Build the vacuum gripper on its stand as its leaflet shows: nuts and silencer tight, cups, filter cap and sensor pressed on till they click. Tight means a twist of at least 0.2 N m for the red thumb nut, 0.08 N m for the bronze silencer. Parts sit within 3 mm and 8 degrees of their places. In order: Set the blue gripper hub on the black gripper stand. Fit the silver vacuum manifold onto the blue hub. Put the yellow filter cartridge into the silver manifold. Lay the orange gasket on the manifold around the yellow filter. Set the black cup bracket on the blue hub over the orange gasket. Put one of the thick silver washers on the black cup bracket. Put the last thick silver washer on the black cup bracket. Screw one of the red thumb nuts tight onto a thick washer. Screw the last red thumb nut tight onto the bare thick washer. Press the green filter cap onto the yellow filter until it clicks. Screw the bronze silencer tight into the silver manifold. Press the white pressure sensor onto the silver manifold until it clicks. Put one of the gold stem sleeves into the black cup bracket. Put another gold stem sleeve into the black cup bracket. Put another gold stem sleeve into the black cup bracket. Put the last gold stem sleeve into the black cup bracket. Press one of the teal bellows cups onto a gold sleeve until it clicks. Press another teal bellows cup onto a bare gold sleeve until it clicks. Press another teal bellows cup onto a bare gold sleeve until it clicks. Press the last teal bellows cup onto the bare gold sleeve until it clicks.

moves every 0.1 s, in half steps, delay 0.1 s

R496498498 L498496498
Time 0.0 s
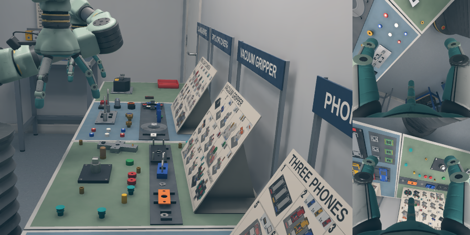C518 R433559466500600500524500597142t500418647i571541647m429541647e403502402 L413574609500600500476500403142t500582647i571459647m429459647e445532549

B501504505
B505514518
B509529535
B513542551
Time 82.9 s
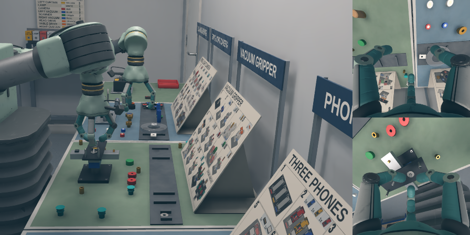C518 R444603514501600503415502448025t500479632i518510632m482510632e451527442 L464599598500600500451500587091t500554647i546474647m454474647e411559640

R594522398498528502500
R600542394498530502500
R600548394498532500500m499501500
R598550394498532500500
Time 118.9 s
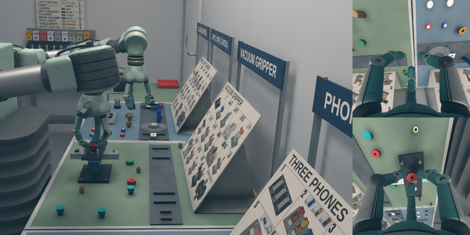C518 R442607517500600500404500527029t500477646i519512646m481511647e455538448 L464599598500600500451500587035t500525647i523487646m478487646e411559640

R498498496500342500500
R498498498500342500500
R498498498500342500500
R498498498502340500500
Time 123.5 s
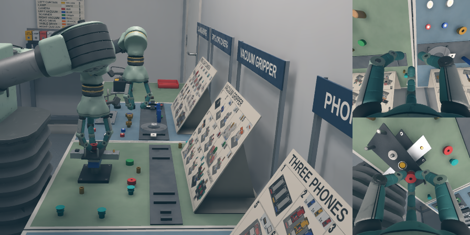C518 R442608517499600500517501401020t500480646i515509646m485509646e453530450 L464599598500600500451500587035t500525647i523487646m478487646e411559640

R498498498500648500500
R498498498500646500500
R498498498500646500500
R498498498500648500500
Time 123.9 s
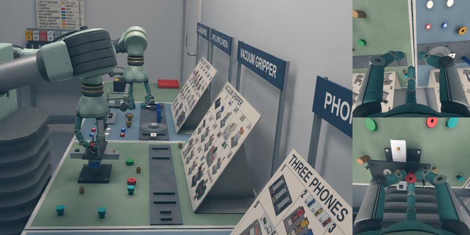C518 R442608517500600501443500418020t500480646i515509646m485509646e454533449 L464599598500600500451500587035t500525647i523487646m478487646e411559640

R498498498500648500500
R498498498500648500500
R498498498500648500500
R500496498500648500500
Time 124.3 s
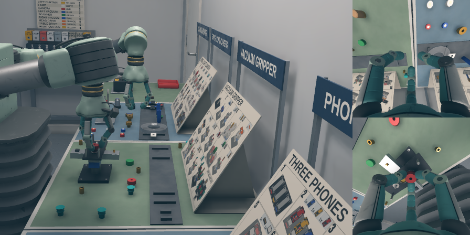C518 R442608517500600501401500483020t500480646i515509646m485509646e455537448 L464599598500600500451500587035t500525647i523487646m478487646e411559640

R498496498500648500500
R498496498500648502500
R498496496500648502500
R498496496500648502500
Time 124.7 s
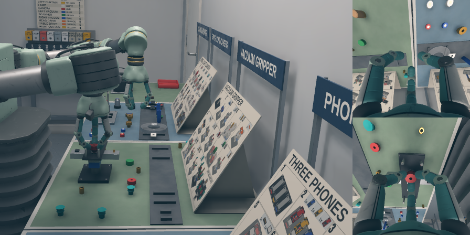C518 R442608517500600501419500558020t500480646i516509646m485509646e456542448 L464599598500600500451500587035t500525647i523487646m478487646e411559640

R498496496500648500500t500511495m510490494
R498496498500648500500
R498496498500640500500
R498496498500604500500
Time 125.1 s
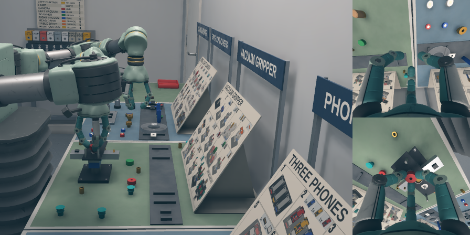C518 R442608517500600501492499600020t500480646i516509646m485508646e457548448 L464599598500600500451500587035t500525647i523487646m478487646e411559640

hold
hold
R498496498500508500500
Ri489491493
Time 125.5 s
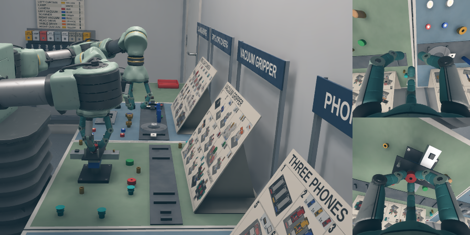C518 R442608517500600500510500600020t500480646i516509646m485508646e457550448 L464599598500600500451500587035t500525647i523487646m478487646e411559640

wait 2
Rt500506498i494496497m505495497
Rt500501500i499500500m500500501
R498496496500498500500t500499500i501501500m499501500
R498496496500490500500t500498500i502501500m498501500
R498494496500450500500
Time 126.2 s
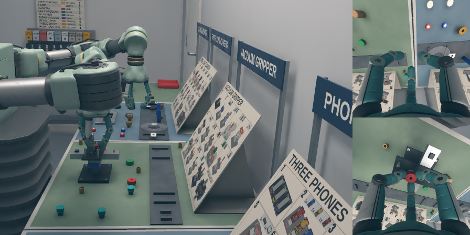C518 R442608517500600500510500600024t500478647i518510647m483509647e457549448 L464599598500600500451500587035t500525647i523487646m478487646e411559640

R498490496500404500500
R498490496500366500500t500500499
R496492496500346500500
R498496496500340500500m499501500
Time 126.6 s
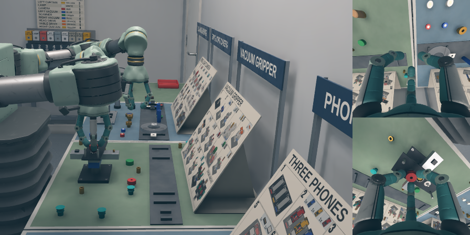C518 R442607517500600500463500593026t500478646i519510646m483509647e456544448 L464599598500600500451500587035t500525647i523487646m478487646e411559640

R498498498500338500500
R498498498500336500500
R498498498500336500500i500501500m499501500
R498498498502336500500t500500501
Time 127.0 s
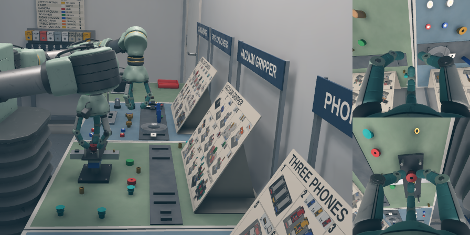C518 R442607517500600500405500532027t500478646i518510646m482510647e455539448 L464599598500600500451500587035t500525647i523487646m478487646e411559640

R498496498502338500500i501501500
R496498498502338500500
R498496498500336500500
R498498498500336500500
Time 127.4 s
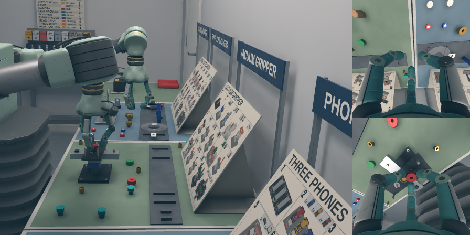C518 R442607517500600500414500448028t500478647i519511646m481511647e454534449 L464599598500600500451500587035t500525647i523487646m478487646e411559640

R498498498500336500500
R498498498502336500500
R498498496502336500500
R498496496502336500500
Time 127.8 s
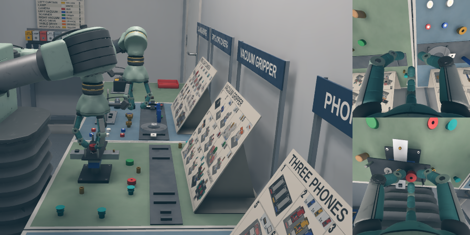C518 R442607517500600500485500401028t500478647i519511646m481511647e453530449 L464599598500600500451500587035t500525647i523487646m478487646e411559640

R498498496500338500500
R498498498500338500500
R498498498500336500500
R498498498500336500500
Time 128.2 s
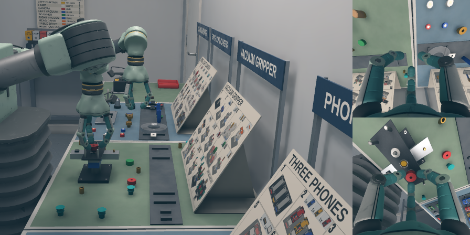C518 R442607516500600500566500425028t500478647i519511646m481511647e452527450 L464599598500600500451500587035t500525647i523487646m478487646e411559640

R498498498502336500500
R498498498502336500500
R498500498502336500500
R498502498500336500500
